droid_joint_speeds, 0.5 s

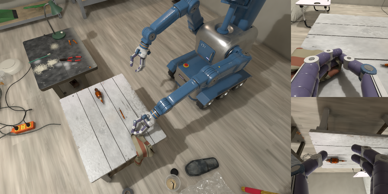R joints 148 -12 79 17 -36 -101, 706 -120 468, 52 9 -85, -16 99 1, 49, tips 0 -34 145, 12 32 146, -12 32 146. L joints 103 2 28 8 -12 82, 920 243 374, 88 0 -48, 0 -100 0, 0, tips 0 5 144, 12 -3 145, -12 -7 146. Torso joints 53. Camera 1062 589 1266, -30 -48 -83, -85 52 1

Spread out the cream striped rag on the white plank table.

[0.03, -0.02, 0.12, 0.20, 0.19, 0.71, 0.79, 0.000, 0.018, -0.003, 0.000, -0.013, -0.002, 0.000, -0.013, -0.002, 0.49, -0.04, 0.55, 0.12, 0.04, -0.13, 1.00, 0.000, 0.000, 0.000, 0.000, 0.000, 0.000, 0.000, 0.000, 0.000, 0.000]
